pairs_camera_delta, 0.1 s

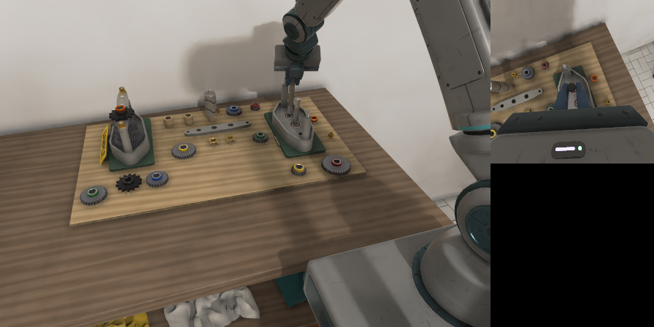R 130 -229 972, 3 34 94, 100 1 -3, 14. Base. Camera 613, -1 -77 -64

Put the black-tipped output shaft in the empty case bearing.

position x=+0 y=+1 z=+1 rotation rx=+0.1 ry=-0.1 rz=+0.0 grip=-14 | base forward=+0 left=+0 turn_left=+0.0
